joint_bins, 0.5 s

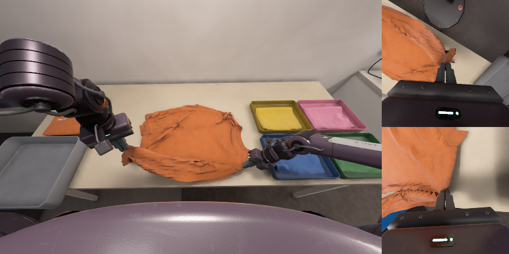R joints 84 72 -128 104 -34 13 -47, 359 -284 43, 0 47 -88, -25 -86 -45, 2. L joints 139 60 -122 140 -79 24 11, 323 204 327, 0 0 -100, -42 91 0, 3. Torso joints 817. Base. Head 0 55. Camera 125 -16 721, 57 1 -82, 0 -100 -1

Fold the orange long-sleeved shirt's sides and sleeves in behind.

107 108 123 105 153 131 129 0 130 128 127 128 128 129 129 0 161 128 128 128 128 128
